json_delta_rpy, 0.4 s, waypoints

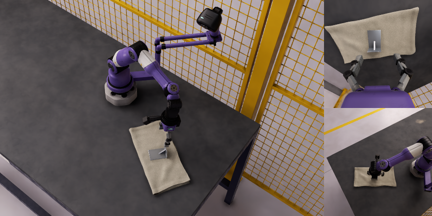R 331 151 114, 2 -17 -99, -100 -9 0, 74. Camera 1230 -2 1537, -59 9 -80, 13 99 2

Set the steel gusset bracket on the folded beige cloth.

{"arm": {"position": {"x": -38.0, "y": -18.4, "z": 47.6}, "rotation": {"roll": -0.3, "pitch": 0.4, "yaw": -0.1}}}
